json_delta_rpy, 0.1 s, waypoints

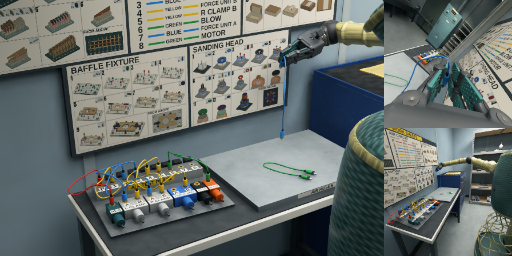R 827 -478 367, 5 97 -22, 91 5 42, 12. Base. Camera -415 922 931, 72 -57 -41, -63 -78 -2

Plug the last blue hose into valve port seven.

{"arm": {"position": {"x": -21.7, "y": 68.8, "z": 10.0}, "rotation": {"roll": 6.1, "pitch": 12.6, "yaw": -6.2}, "grip": 0.00}}
